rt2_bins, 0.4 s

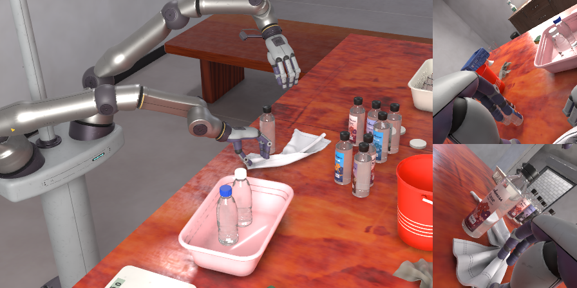R 598 370 36, 27 21 -94, 40 86 31, 36, tips 16 25 137, 25 78 138, 5 78 138, -14 79 134. L 619 493 264, 22 0 -98, -84 51 -18, 37, tips 17 -25 137, 25 -78 138, 6 -78 138, -14 -78 134. Camera 1712 -996 1096, -60 63 -49, 75 66 -6

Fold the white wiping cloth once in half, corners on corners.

0 126 122 116 121 133 125 167 128 128 128 128 128 128 128 128 128 128 128 128 128 128 128 128 128 128 166 128 128 128 128 128 128 128 128 128 128 128 128
